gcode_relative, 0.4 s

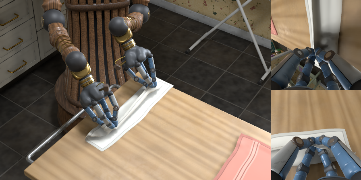R 940 -48 890, 57 41 -71, 0 -87 -50, 2, tips 0 -12 180, 10 -3 178, 1 9 181, -9 1 182. L 737 146 904, 49 42 -76, 6 -89 -46, 0, tips 0 8 182, 9 -4 178, -1 -12 184, -12 1 181. Camera 2173 -187 2167, -74 14 -66, 16 99 2

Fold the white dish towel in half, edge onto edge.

T1 G91 G1 X0.0 Y0.0 Z0.0 A0.0 B0.0 C0.0 S0.0
T2 G91 G1 X7.9 Y6.9 Z-12.0 A-0.2 B0.3 C-0.6 S0.0
T2 M100 (thumb) 0.0 0.5 -0.3
T2 M100 (index) 0.7 0.0 -0.3
T2 M100 (middle) -0.1 0.2 -0.1
T2 M100 (ring) 0.2 -0.1 -1.1
